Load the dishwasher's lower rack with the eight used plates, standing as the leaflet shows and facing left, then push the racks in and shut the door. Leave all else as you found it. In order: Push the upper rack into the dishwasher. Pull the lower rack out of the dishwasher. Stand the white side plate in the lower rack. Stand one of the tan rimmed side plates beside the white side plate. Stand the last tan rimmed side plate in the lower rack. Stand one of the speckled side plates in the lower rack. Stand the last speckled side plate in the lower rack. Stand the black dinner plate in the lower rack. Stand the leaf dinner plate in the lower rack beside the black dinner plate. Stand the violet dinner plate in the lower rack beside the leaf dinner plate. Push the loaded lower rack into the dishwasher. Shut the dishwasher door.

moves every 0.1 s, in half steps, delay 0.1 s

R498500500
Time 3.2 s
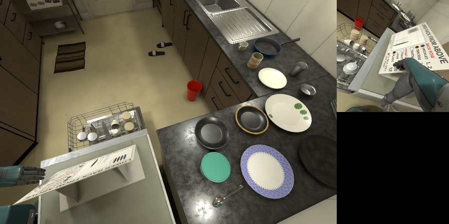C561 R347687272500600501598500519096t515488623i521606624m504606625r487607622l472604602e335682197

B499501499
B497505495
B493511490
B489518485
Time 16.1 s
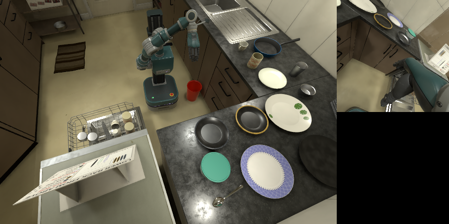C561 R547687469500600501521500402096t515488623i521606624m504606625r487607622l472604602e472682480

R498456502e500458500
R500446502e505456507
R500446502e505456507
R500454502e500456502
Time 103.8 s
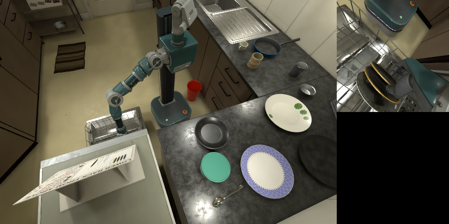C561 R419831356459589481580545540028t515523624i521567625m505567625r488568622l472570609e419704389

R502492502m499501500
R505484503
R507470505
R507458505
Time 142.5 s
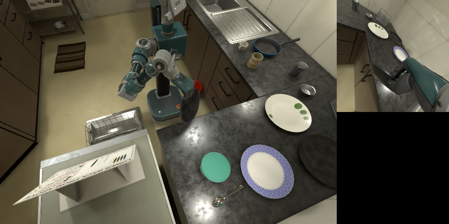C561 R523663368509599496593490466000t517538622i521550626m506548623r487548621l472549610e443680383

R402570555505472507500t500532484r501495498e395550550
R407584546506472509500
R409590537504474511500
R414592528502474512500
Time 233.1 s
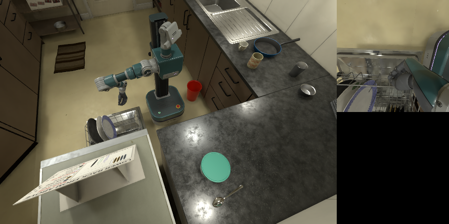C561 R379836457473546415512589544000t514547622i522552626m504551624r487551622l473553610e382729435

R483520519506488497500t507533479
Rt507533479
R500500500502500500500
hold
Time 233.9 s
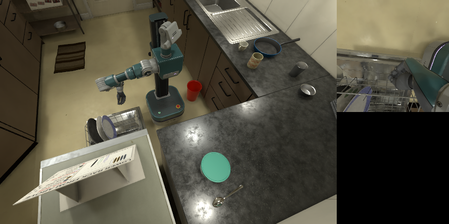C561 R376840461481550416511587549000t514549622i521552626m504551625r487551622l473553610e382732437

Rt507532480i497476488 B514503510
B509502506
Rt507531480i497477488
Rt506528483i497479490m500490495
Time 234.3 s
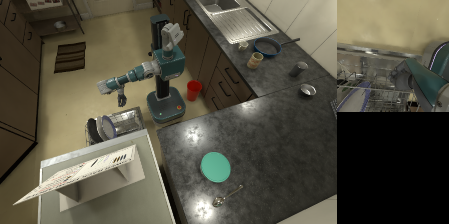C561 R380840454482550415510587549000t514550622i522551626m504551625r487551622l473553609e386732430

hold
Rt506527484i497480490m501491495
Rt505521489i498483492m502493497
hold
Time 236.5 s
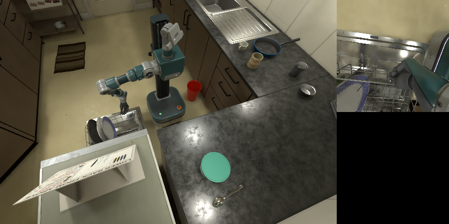C561 R386848435482550415509586549000t514553621i524545624m503552626r487551622l477554609e386729428

R525496436t506525484i497485492
R529496425i498484491
R533498418t507523486i498484492m503489495l496497499
R536500410
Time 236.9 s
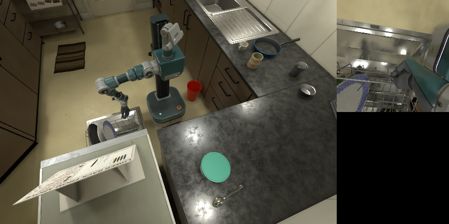C561 R390848422482550415509586549000t512554620i521546624m502552625r487551622l477554609e386725427

R540500407t507525484i498484492m503489494
R538502407t506523486i497485492l496498500
R536506410
R534506412t506525484i497483491m501488494
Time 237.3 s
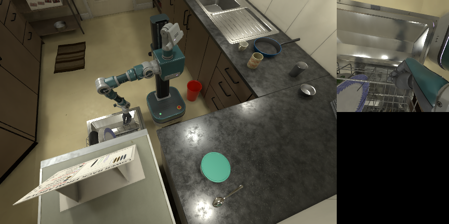C561 R397848404482550415509587549000t514554620i522547624m504553626r487551622l478552608e386724426

R534502412t506527482i497483490m501487493
R536500412
R536502410t506528481i497482490
R538504409t506529480
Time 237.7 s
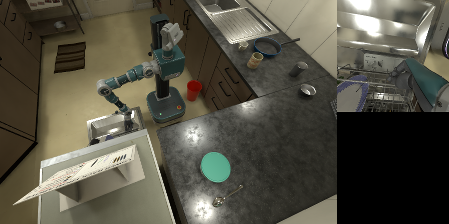C561 R404849387482550415509587549000t514553621i522546624m508554626r487551622l478550608e388727424

R538504409
R538504409e522530467
R540504409
R540502409
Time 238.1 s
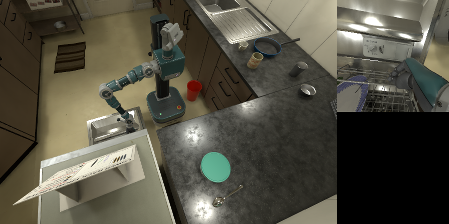C561 R410850368482550415510587549000t514553621i521546624m508556626r487551622l479549607e391732419

R538502411
R536500412
R536500412
R536500412
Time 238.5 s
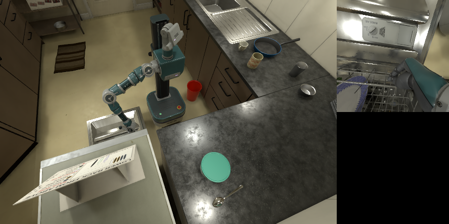C561 R417850350482550415510587549000t514553621i521546624m508556626r487551622l480549607e397737412

R536500412
R536500412
R537500414
R537500418e558520452
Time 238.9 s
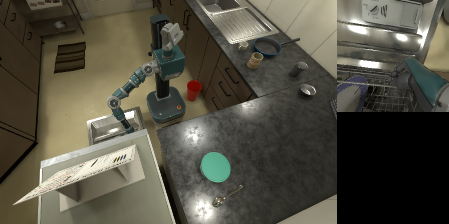C561 R424851331482550415510587549000t514553621i521546624m508556626r487551622l480549607e405742404

R535498424500498500500
R528496434
R525498447
R519498462
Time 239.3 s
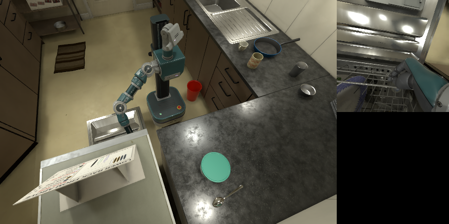C561 R429851316483550415509586549000t514553621i521546624m508556626r487551622l479550608e416746395

R517498472
R511498484
R510498490
hold
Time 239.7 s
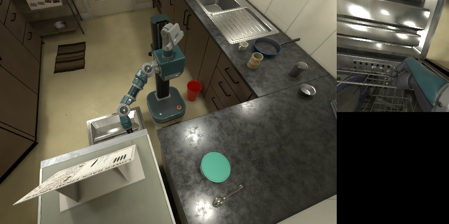C561 R432851310483551415509586550000t514553621i521546624m508556626r487551622l480550608e421748393

hold
R505496503
R501496518
R494496542
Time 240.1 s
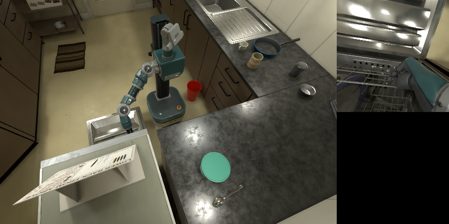C561 R432851309484550415509586550000t514553621i521546624m508556626r487552622l480551608e421748393

R482496566
R468496587
R466496600498502500500m497485493
R465494606496504503500t505519488i498489494m497487494r500501500l499502500
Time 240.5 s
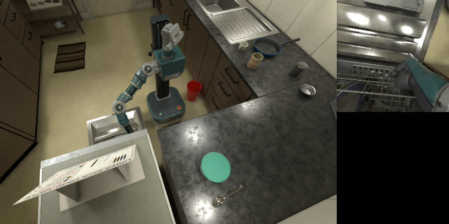C561 R429850321483550415509587549000t514553621i521546624m508556626r487551622l473551609e411744398

R467490606497506505500t503501499i500500499m497493497r500503500l499504500
R469490606495508505500t502482504i500513502m498504499r500508500l499507500
R469492608493508505500t501486504i500509502m499500500r500503500l500504500
R471494605493508503500t502481504i500512502m500506500r500507500l499508501
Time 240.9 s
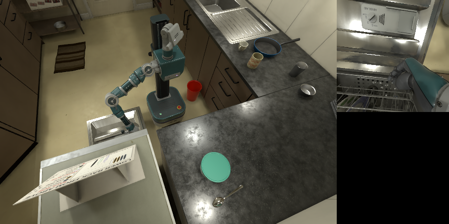C561 R421848344479547415509588547000t513552620i522547623m504555625r487554622l472555609e399739409

R472496601493508503500t502484505i500510503m500502501r500502500l500503500
R473500597491506504500t503479505i501515503m500508500r500507500l500508500
R470502591491506504500t504487504i500510503m500501500r500501500l500501500
R466506588493504503500t501491501i500508501m500506500r500506500l500506500
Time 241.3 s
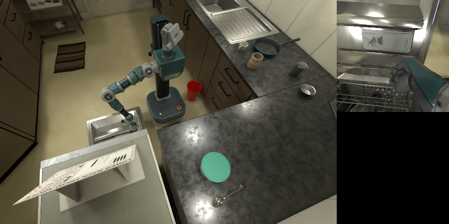C561 R415847365473542413509591541005t514538624i521557625m504559626r487559622l472561609e393735417

R463512584493500503500t500498500i499502500m500501500r500501500l500501500
R458518581494498501500t500493500i500507500m500506500r500507500l500507500
R455524576496496501500t500489500i500510500m500510500r500510500l500510500
R451530566496494501500t500484500i500515500m500515500r501511500l500515500
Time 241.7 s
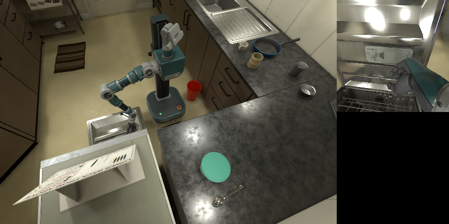C561 R407850383471537411508593536018t515531624i521563626m504564626r487564622l472566609e390734421

R456532557498492500500t500482500i500517500m500517500r501514500l500516500e505520503
R467524541t500482500i500518500m500518500r500515500l501515500
R482516522500496500500t500481500i500518500m500518500r500517500l500514498
R492510512t500481500i500518500m500518500r500518499l500513496
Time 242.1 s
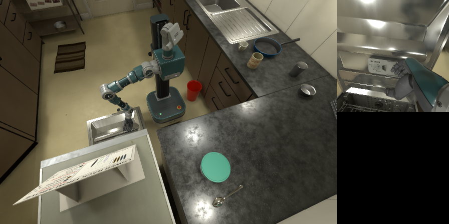C561 R398856394475535410506594535056t515511625i521583626m504583626r488580622l472586609e390737423

Rt500482498i500514499m500518499r500521499l499513494
Ri500509498
Ri500505498l499507496
Rm500502500
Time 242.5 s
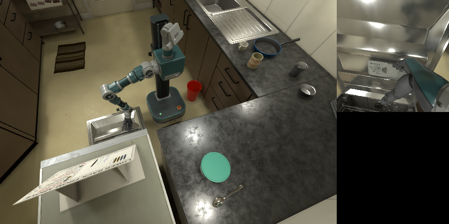C561 R396857396476535409506594535096t515490624i521601626m504605625r488604621l472600605e391738423

Rl500503498
R500498500
R498498498
hold
hold
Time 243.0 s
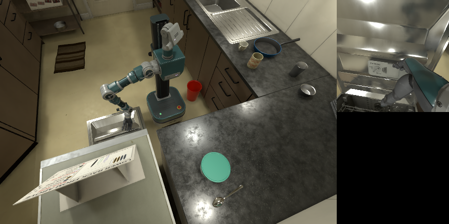C561 R396857396476535409506594535096t515488623i521601626m504607625r488606621l473601604e390738423

hold
hold
B494500497
B482501490
B468502483
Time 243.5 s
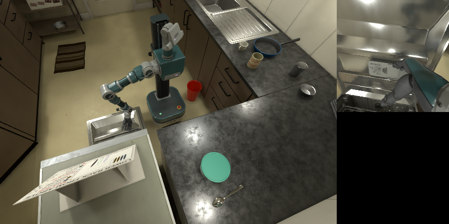C561 R395857397476535410506593535096t515488623i521602626m504607625r488606621l473601604e390738424

B456503476
B446503471
B440504467
B436504465
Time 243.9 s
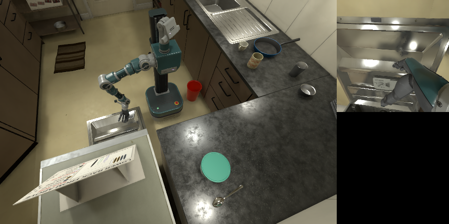C561 R383857424469535412508594534096t515488623i521602626m504607625r488606621l473601604e381738447

B436504465
B439504467
R502500500 B446504471
B455503475
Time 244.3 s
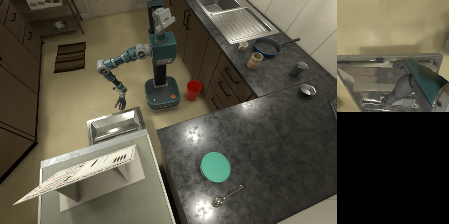C561 R369857461461535415512594533096t515488623i521602626m504607625r488606621l473601604e369738485

B466502481
B479501488
hold
hold
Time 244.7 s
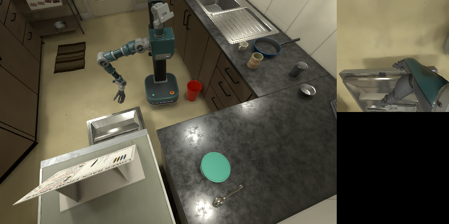C561 R364857480456535417514594532096t515488623i521602625m504607625r488606621l473602604e365738508

B500500500
R500500502
R496504509500498500500
R490512514500496500500
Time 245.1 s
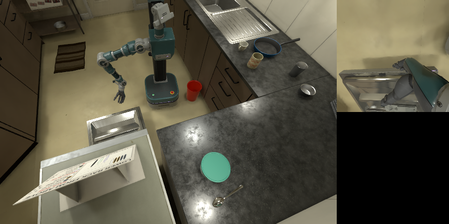C561 R364857480456535417514594533096t515488623i521602625m504607625r488606621l473602604e365738508

R479532520502490500500
R472550522502486498500
R471570508503482495500
R475582488505478495500
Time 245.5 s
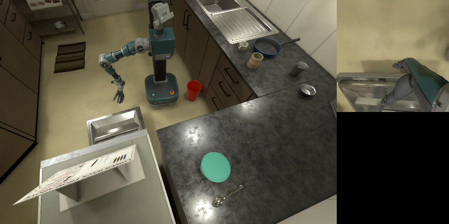C561 R359865484464536414512593534096t515488623i521602625m504607625r488606621l473602604e366743508

R487582462505480495500
R501576443506484497500
R516562432504490497500
R522546431502496500500
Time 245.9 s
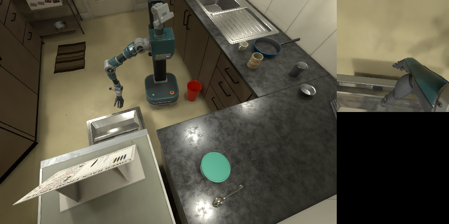C561 R358883475477540411510592539096t515488623i521602625m504607625r488606621l473602603e373757507

R525530428
R527518428e528524466
R524508430500500500500
R521504439
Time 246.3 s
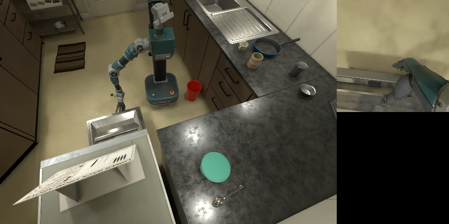C561 R363889460478540411510592539096t515488623i521602625m504607625r488606621l473602603e380765502

R516500454
R513496459
R509494464
Rl495495504
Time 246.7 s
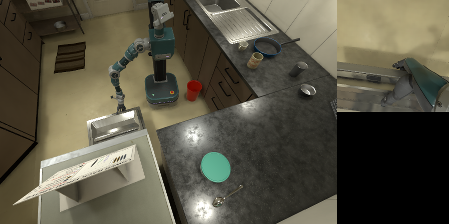C561 R365890456480543412507590542096t515488623i521602625m504607625r489607621l476609598e381766499

Rl495493505
Rl494492506
Rl493492506
Rl492491506
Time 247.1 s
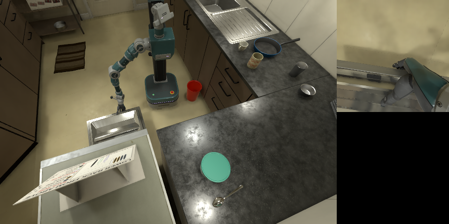C561 R365890455482543412506590543096t515487623i521602625m504607625r489607621l476611598e381766499

R511492471491510498500l492490507
R511488471l491489507
R509476472491508498500l490487509
R509462472491506496500l489486509
R509448474491502496500l488485509
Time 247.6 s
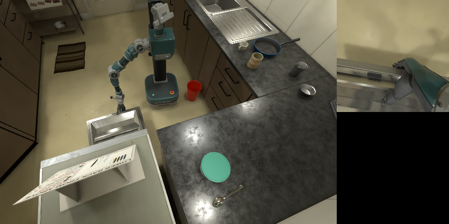C561 R365888455483543411505590543096t515487623i521602625m504607625r489607621l476611597e380764498

R507442474491500496500l488484509
R507434474491498496500l489484509
R508426476491496496500l490485508
R509412474491494494500l490484507
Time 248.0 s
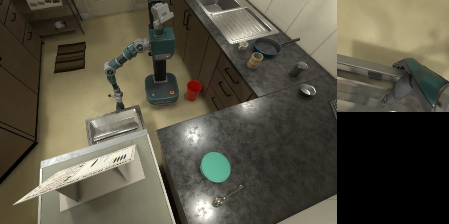C561 R365878454490542410501591542096t515487623i521602625m504607625r488607621l471607601e374755499

R511400470489492494500l492486506
R511382470489488496500l494486506
R513368469491486496500l495490504
R514360467491484496500l497491503
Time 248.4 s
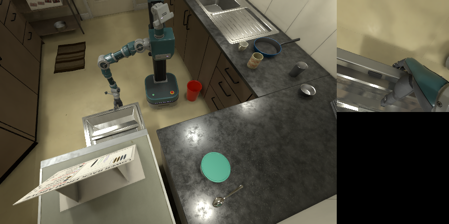C561 R366859453501539408497592539096t515488623i521602625m504607625r488607621l466600605e366737504

R516360464491484496500
R517362462493484495500
R519364458493484497500l501496501
R522364453493484497500l502496501
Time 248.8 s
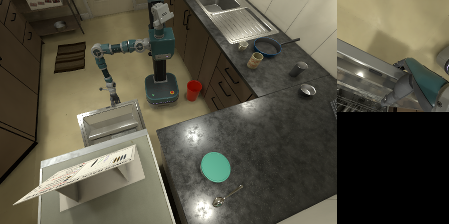C561 R369832446514535407494594534096t515488623i521602625m504607625r488607621l463595606e361716513

R525364449493486497500l504495502
R528368442493486497500l504494502
R529376440495486497500i500502499l505494502
R530380433495488497500i500503499l504492503
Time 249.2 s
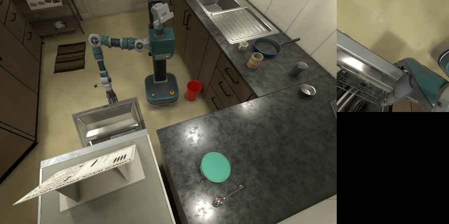C561 R372805437525531408491595530096t515488623i521604625m504607625r488607621l465596606e361702524

R531380429493488497500l504492503
R532384423493490497500l502494502
R532388419493492497500l504492503
R532390413493494497500m500499500l504492502
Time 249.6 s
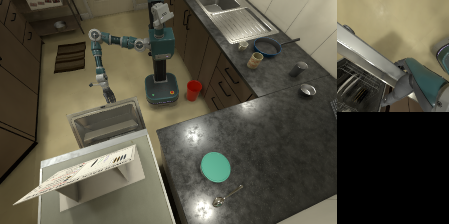C561 R378782423533528410490596527096t515488623i521607624m504607625r488607621l468596606e362699528

R533390406491496498500i499499500l505492502
R536396402491498498500i499498501m500497501l505492502
R538402399493500497500i500497501l505494501
R539408395493502495500m500496501l504496501
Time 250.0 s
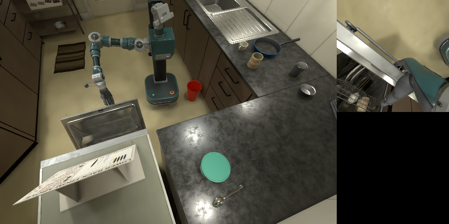C561 R384761405536525410490597523096t515488623i521608623m504608625r488607621l472592607e361704521

R541412393491502496500i500496501l504497500
R542418390489504498500m500495501l503498500
R542424388489506498500i500495502m500494501
R545432384491508498500l501503499e556554374
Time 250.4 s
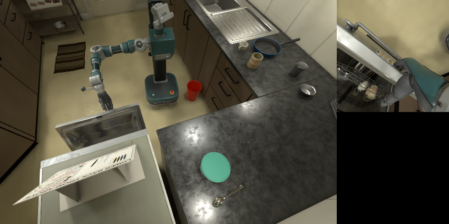C561 R392745384536522409492597521096t515488623i521608623m504609625r488607621l476589608e363720502

R547440383491510498500i500494502m500493501l497511497
R547446383489512498500i500494502l496512496
R544452388489512498500m500493502l496509497
R542460398491512498500l498504498
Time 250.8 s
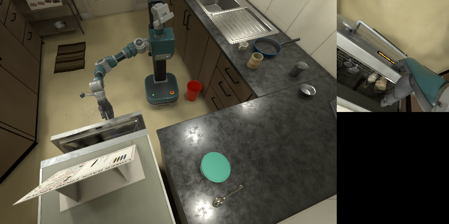C561 R401732357529519406494598518096t515488623i521605624m504607624r488607621l474599604e381727470

R536468412491512498500
R531474427492512500500m500493502l499501500
R527480438494510499500
R525484447494508499500i500502499m500492501l500501500
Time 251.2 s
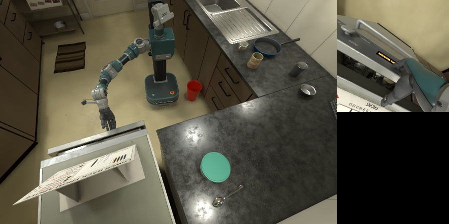C561 R407727341523516404496599516096t515488623i521603625m504608625r488607621l473602603e392724459

R522488453494508499500i500503499l500502499
R519490458494508499500m499491501
R515490463494508499500
R513490469
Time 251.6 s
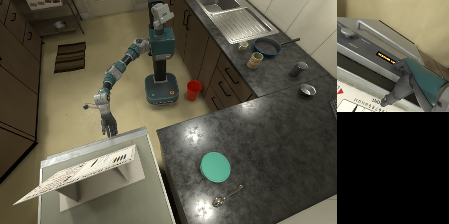C561 R411725331518515403497599514096t515488623i521605624m504606625r488607621l472604603e403720452

R512492475496504499500
R509492484
R505498493m500503500
R502496500498502500500m500506499
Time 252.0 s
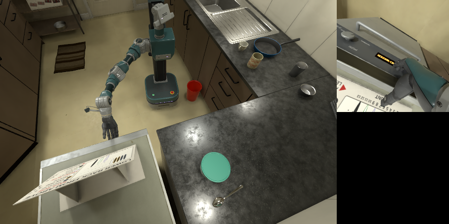C561 R413724325516513402498599512096t515488623i521605624m504599626r488607621l472604602e410716448

Rm500506499
hold
hold
hold
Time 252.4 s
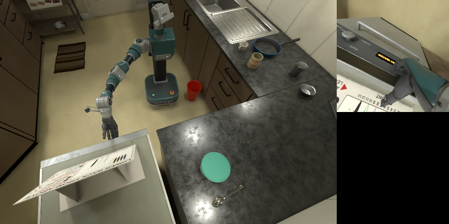C561 R413724325515512402498599512096t515488623i521605624m504605625r488607621l472604602e410716448

hold
R501498506
hold
hold
R503498504
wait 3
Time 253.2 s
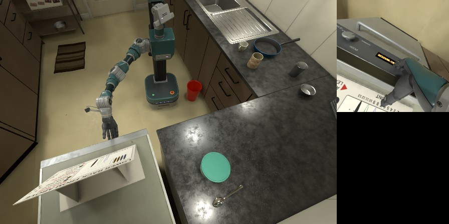C561 R413724326515512402498599512096t515488623i521605624m504605625r488607621l472604602e410717448

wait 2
R501496528
R500496555
R496498574
R497498584
